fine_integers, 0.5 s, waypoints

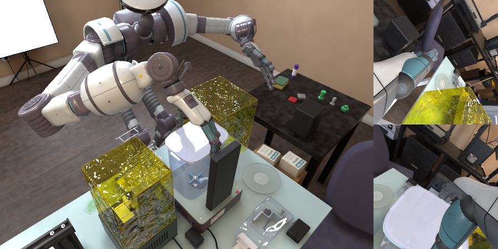R 788 -250 313, 4 0 -100, 100 4 4, 119, tips 22 -24 145, 30 138 148, 6 138 150. L 629 221 289, 33 -91 -25, -77 -41 49, 35, tips 72 -128 91, 38 -177 120, 6 -189 125. Camera 1220 -683 934, -55 49 -68, 66 75 1
78785,-25034,31343,21500,22490,479,11900,2183,-2422,14541,2982,13808,14847,583,13843,14999,62896,22077,28863,18236,-6607,9549,3516,7211,-12768,9139,3767,-17724,11961,619,-18923,12539

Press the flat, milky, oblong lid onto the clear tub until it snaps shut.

78829,-25095,29742,21503,22507,447,11900,2107,-845,15116,2943,12633,15276,577,13095,15208,62928,22074,28847,18238,-6605,9545,3475,7221,-12762,9142,3774,-17734,11949,620,-18924,12536
